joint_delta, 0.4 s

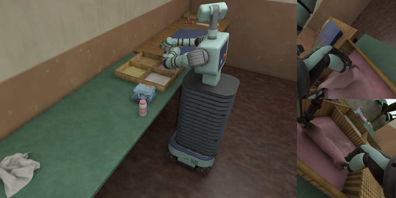R joints 41 50 -33 77 122 -90 -48, 494 -262 40, 0 0 -100, -1 100 0, 0, tips 11 29 105, 18 40 105, 4 42 106. L joints 70 -8 -70 64 78 -60 7, 350 -264 48, 0 0 -100, -1 100 0, 0, tips 13 -34 104, 18 -44 104, 3 -38 105. Torso joints 255. Base. Camera -267 1494 1016, 38 -71 -60, -88 -48 2

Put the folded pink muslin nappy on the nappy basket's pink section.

R497496502483502498484500t506533484i497481490m500488493 L506485484465508528479500t504473486i498516491m502510494
